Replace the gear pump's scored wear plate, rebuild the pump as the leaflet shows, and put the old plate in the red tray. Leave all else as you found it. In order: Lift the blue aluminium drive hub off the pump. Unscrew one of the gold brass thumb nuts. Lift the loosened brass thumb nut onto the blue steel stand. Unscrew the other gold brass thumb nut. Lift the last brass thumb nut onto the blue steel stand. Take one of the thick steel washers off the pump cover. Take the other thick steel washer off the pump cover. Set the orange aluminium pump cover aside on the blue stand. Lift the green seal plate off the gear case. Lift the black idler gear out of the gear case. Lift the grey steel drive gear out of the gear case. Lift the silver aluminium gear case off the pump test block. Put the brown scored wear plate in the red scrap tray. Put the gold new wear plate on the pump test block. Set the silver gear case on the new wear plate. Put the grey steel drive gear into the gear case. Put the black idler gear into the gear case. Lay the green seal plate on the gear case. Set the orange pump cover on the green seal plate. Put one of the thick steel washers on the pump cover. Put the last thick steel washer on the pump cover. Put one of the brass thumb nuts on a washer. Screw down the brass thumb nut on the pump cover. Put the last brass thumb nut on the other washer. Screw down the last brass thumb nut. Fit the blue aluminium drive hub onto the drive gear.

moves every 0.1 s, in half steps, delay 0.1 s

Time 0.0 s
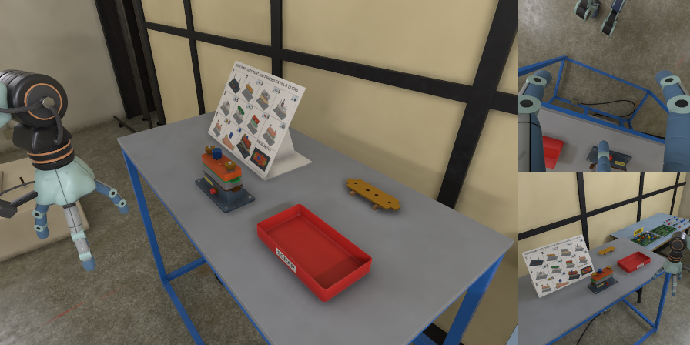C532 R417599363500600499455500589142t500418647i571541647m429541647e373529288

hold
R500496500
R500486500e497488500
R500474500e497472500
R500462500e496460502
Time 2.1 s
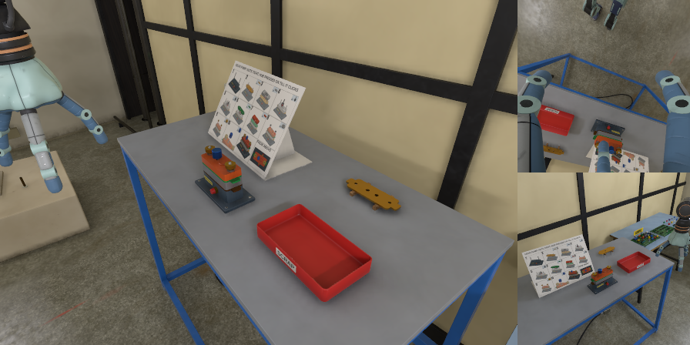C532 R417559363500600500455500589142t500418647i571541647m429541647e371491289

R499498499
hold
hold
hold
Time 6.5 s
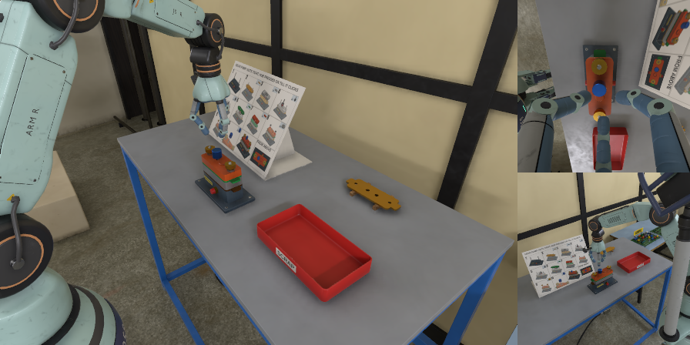C532 R467593456500600500600500508038t500473647i523513647m477513647e427503383

hold
hold
hold
R499510499
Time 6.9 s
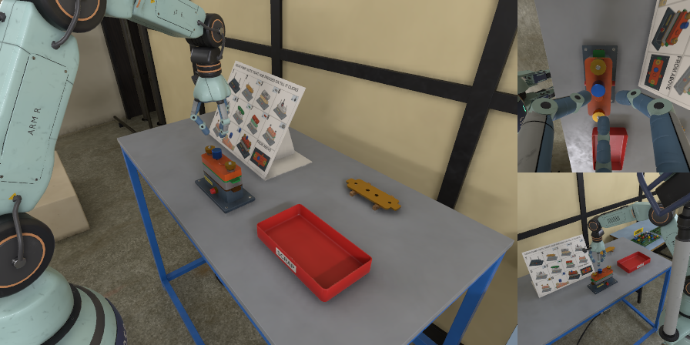C532 R467593456500600500600500508038t500473647i523513647m477513647e427503383

R496522496
R494536492500502500500
R491548489497502500500
R494550492
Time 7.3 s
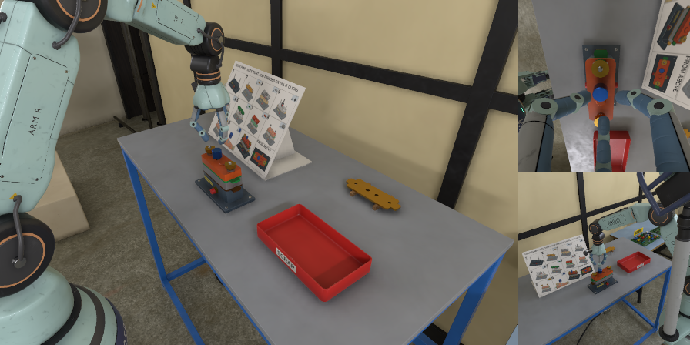C532 R466600455500600499600500507038t500473647i523513647m477513647e428504384

R497546497500500500500
R500536500
R500526500
R500514500
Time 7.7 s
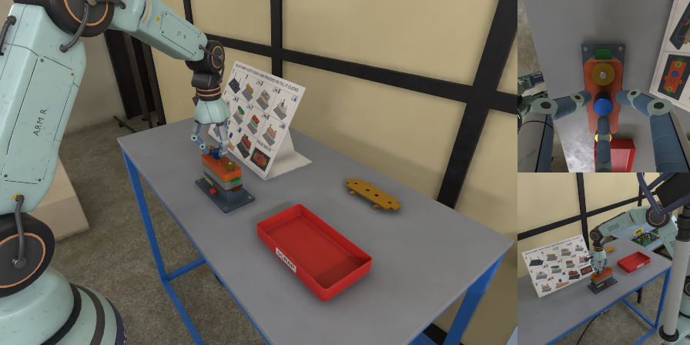C532 R465608454500600499600500507038t500473647i523513647m477513647e429506386

hold
hold
Rt500512500i490494500m510494500
Rt500508497i490494496m510495496
Rt500504500i496498500m504498500
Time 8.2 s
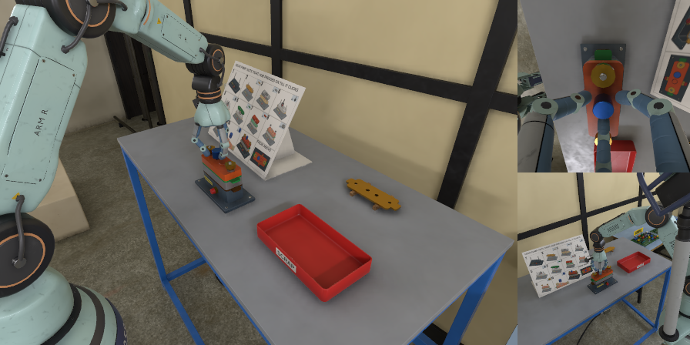C532 R465609454500600499600500507028t500478647i519511647m480511647e429506387

Rt500503499i497499499m503498499
Rt500516494i483491492m518490491
Rt500526486i470483479m531482478
Rt500530481i465479471m536479470
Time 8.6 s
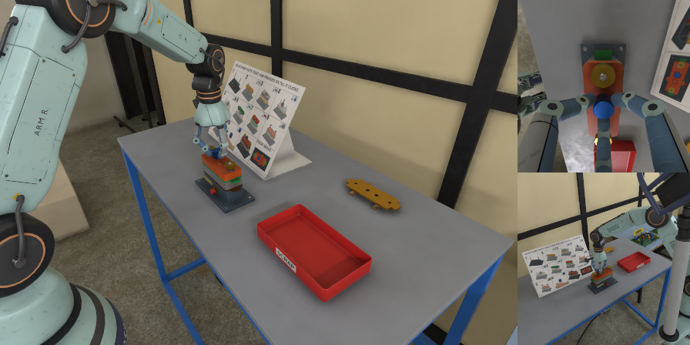C532 R465609454500600499600500507021t500482646i516509646m483510646e429506387

hold
R500498500i466480472m534479472
hold
Rt500528482
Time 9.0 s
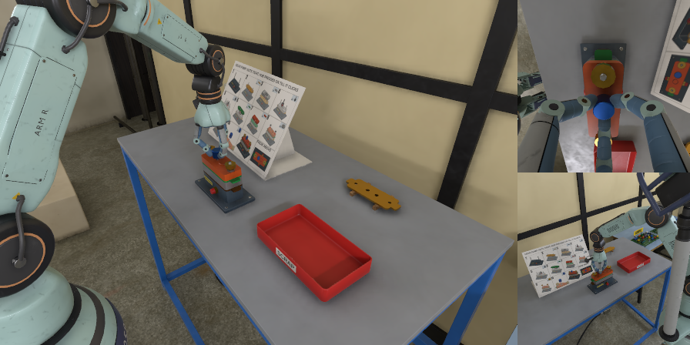C532 R465609454500600499600500507020t500483645i515509646m484510645e429506387

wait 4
R500496500
R499494499
hold
hold
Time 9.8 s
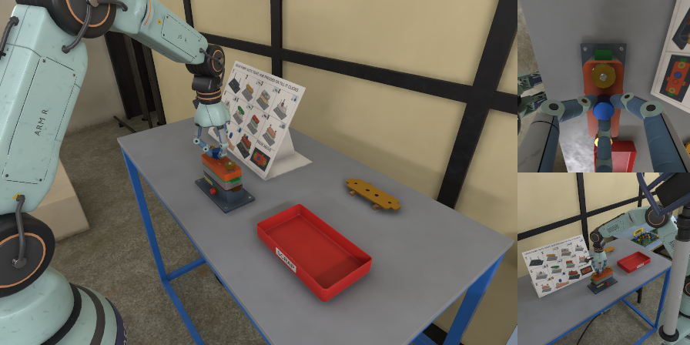C532 R465609454500600499600500507019t500482646i515509646m484510646e429506386

R500492500i467479472m533477472
R500488500
R500486497
R500490497
R500488500
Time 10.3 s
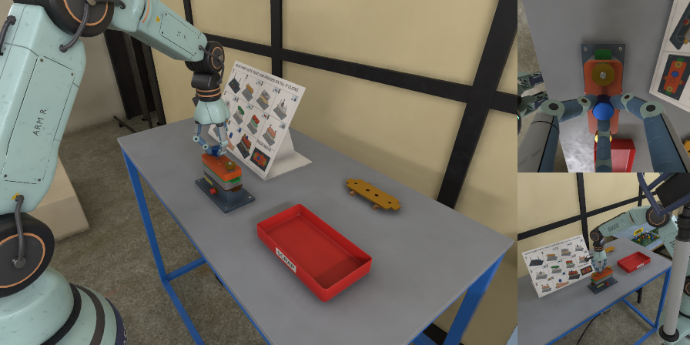C532 R465607454500600500600500507019t500482646i514510645m484509646e429505386

R500484500
R500482500i469479473
R500484500
hold
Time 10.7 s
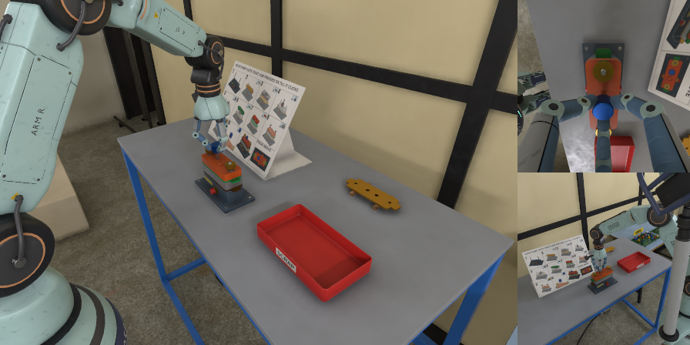C532 R465604454500600500600500507019t500482646i514510645m484509646e428504385

hold
hold
hold
Ri470478473
R500502500
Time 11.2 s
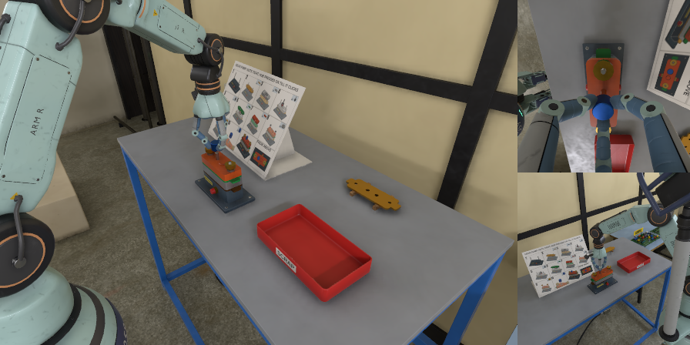C532 R465603454500600499600500507019t500482646i514509645m483509646e428504385

hold
hold
hold
R503498489
R507496473
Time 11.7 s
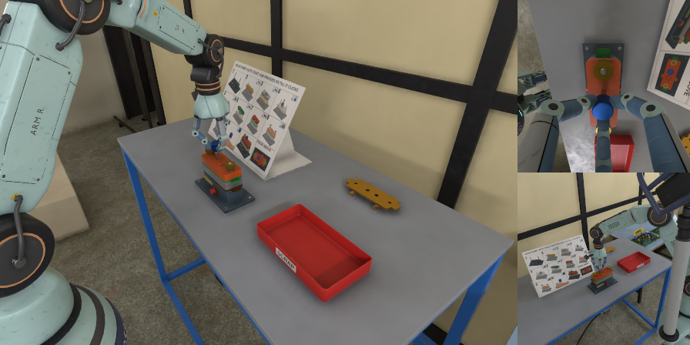C532 R465604454500600499600500507019t500482646i514509645m484509646e428504385

R512494447
R517496422
R522500405i470478474
R525506399
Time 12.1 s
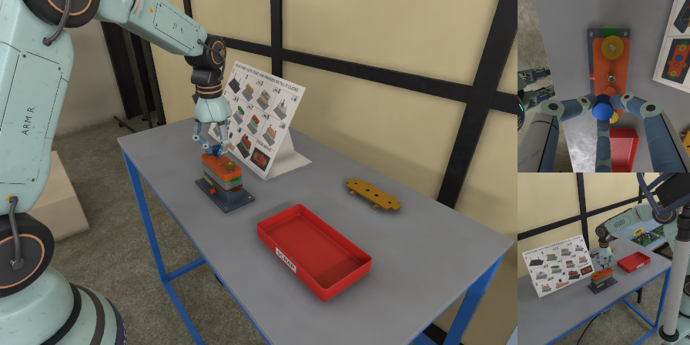C532 R468603441500600500600500507019t500482646i513509645m484509645e427499374

R522526405
R519552416
R516576437i471478475
R510592457
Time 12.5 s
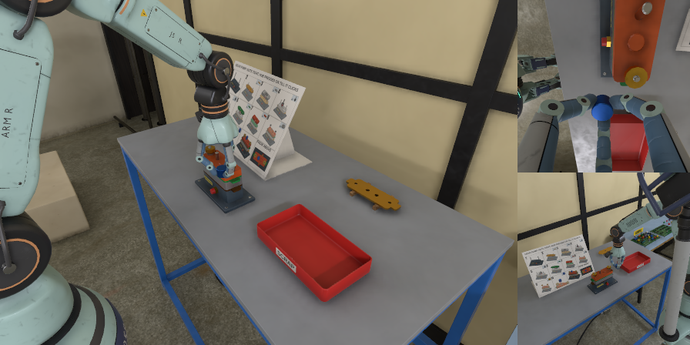C532 R473611422500600500600500507019t500481646i514509645m485509645e428497368

R508596469
R508590472499500499500
R505574480
R501558490
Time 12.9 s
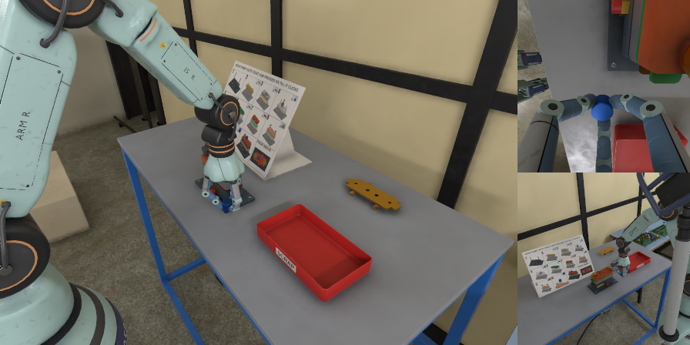C532 R474631415500600499600500507019t500481646i514508645m485509645e436503374

R501536499
R500520500t499523487i477483483m526482481
R500508500t500508496i492493495m509493495
Rt500499500i501500500m499500500
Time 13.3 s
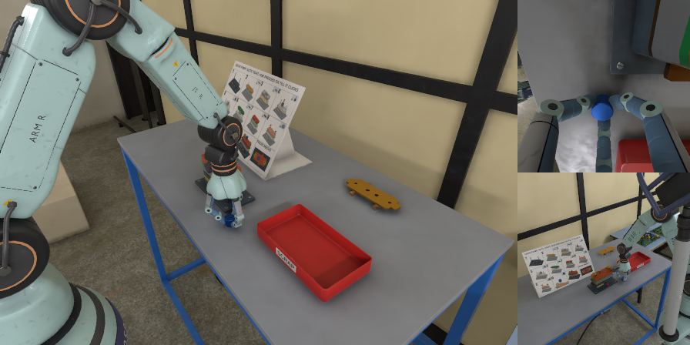C532 R474638414500600499600500507019t500481646i514508645m485509645e439505377

Rt500497500i502502500m497502500
Rt500496500i504503500m496503500
Rt500489500i511507501m490506500
Ri511506501m490505501
